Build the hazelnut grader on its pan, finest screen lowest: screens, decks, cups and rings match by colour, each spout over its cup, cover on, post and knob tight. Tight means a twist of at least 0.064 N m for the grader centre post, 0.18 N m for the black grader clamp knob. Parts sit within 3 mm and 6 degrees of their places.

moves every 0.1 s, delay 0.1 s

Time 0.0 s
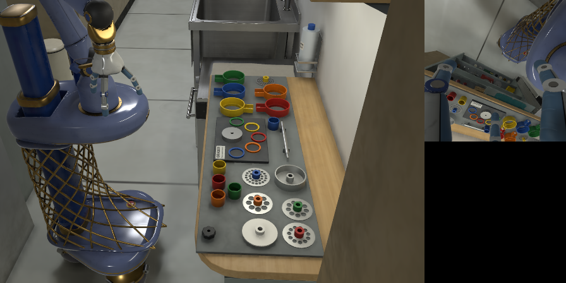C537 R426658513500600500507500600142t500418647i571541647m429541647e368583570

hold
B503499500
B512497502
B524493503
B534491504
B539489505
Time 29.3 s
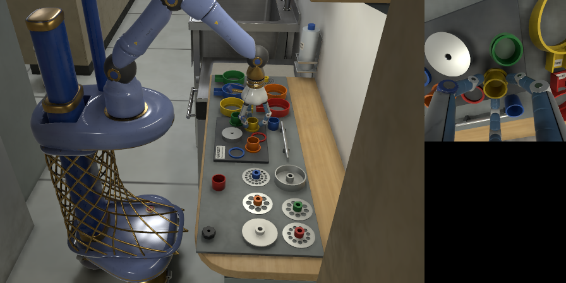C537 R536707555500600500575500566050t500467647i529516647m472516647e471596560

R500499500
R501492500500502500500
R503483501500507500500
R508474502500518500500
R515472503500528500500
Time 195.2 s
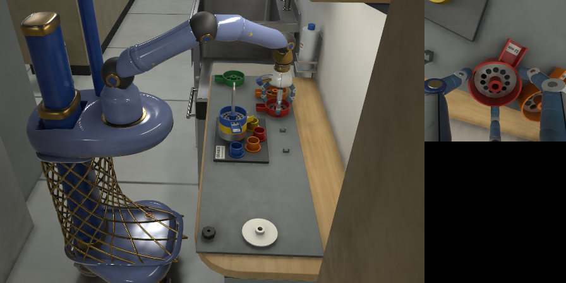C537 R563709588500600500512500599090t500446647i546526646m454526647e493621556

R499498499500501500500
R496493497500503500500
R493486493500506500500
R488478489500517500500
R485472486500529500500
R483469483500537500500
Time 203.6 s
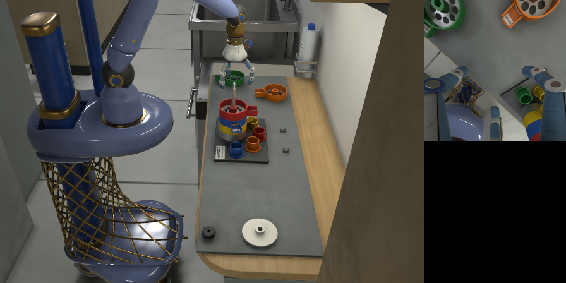C537 R520690605499600499535499406107t500439647i553531647m447531647e460589571

R502514553501488499500
R503515553501489500500
R503515552501489500500
R502515551501490499500e520522524
R502514543501491499500e517521522
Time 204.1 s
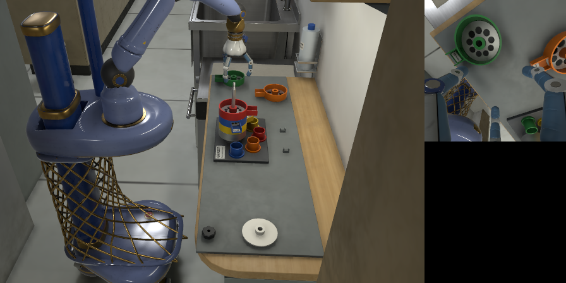C537 R521698633499600499553500415107t500439647i553531647m447531647e471600583

R503514535501492499500
R503513524501494499500
R501512516
R500507508
R500503502
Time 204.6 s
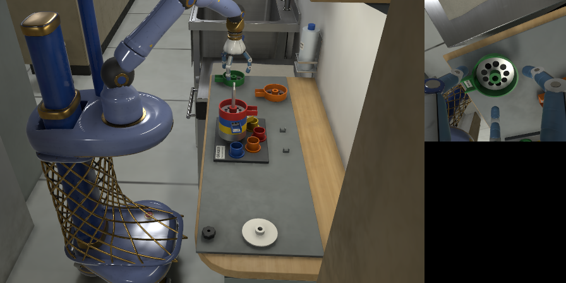C537 R522705647500600500561500421107t500439647i553531647m447531647e475607591

hold
hold
R501505500500499500500t500503500i498498500m502499500
R501510499t500505500i496497500m504498500
R501512499
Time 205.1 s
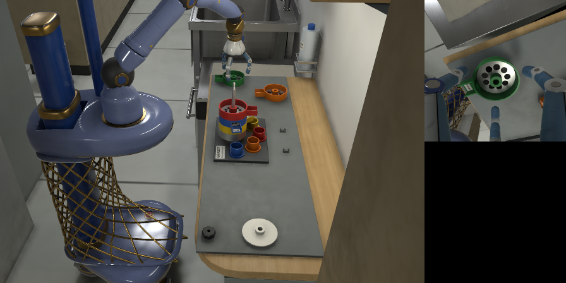C537 R522706647500600500562500421105t500440647i552530647m447531647e476608591

R500509500i495498500m504498500
R499505501i495498500m504498500
Rt500501500i495498500m504498500
Rt500502500i496497500m504497500
Rt500503500i500499500m499500500
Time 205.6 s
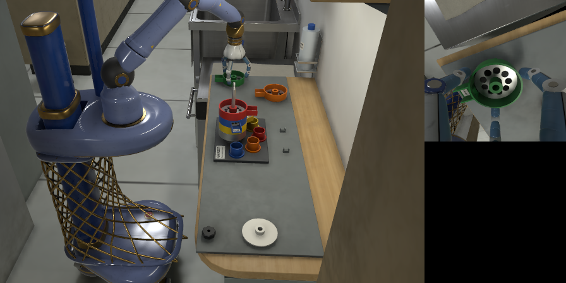C537 R522710647500600500562500421094t500444647i547527647m452528647e476609592

Rt500503500i501500500m499500500
Rt500499500i499500500m501500500
Rt500502500i493497500m506497500
Rt500506499i488494499m511494499
Rt500509499i486492499m513492499
Rm513493499
R500498499t500508500i488493499
R500491498500501500500
R500483495500502500500m512494499
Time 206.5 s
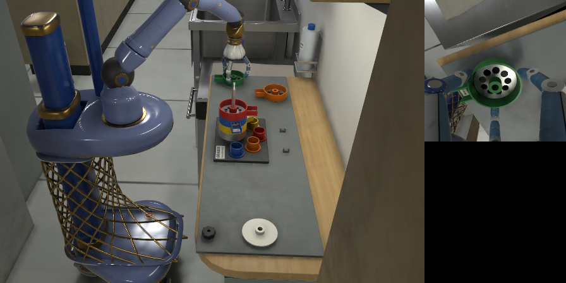C537 R522708647500600500562500421091t500446646i546526646m453526647e476608592

R500476488500507500500i488494499
R499471479500513500500
R499468468500518501500
R498467461500521501500
R499468456500523500500
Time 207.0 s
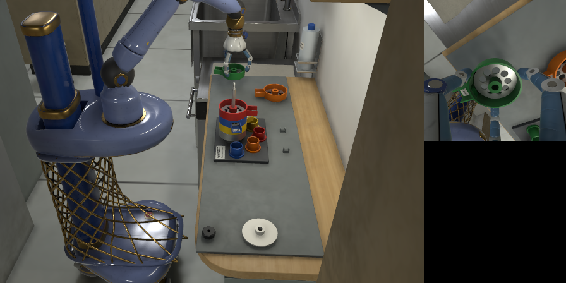C537 R522694635500600500541500409091t500446647i546526646m453526647e468598583

R498469454500523500500
R498469451499523501500
R499470449499523501500
R499471448499524501500
R498472448500524501500
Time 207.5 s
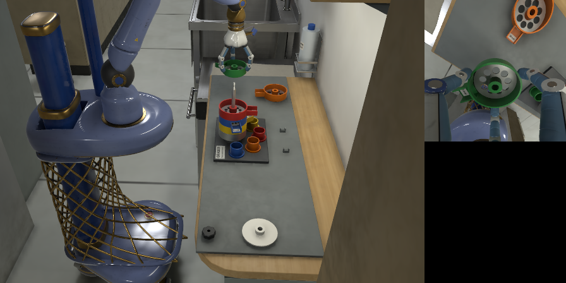C537 R521678609501600500500500400090t500446647i546526646m453526647e455587572

R498473450500523501500
R498472450499523500500
R498472451499524500500
R498472452499524501500
R498473452499523501500
